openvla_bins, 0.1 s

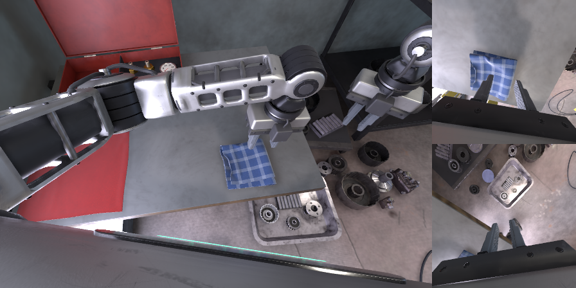R 333 -52 502, 0 51 86, 86 44 -26, 24. L 111 -3 498, -8 50 86, 99 -7 13, 46. Base. Head 8 60. Camera 495, 0 -50 -87

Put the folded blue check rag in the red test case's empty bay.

128 128 128 128 128 128 55 130 133 130 128 128 128 105 128 128 128 128 128
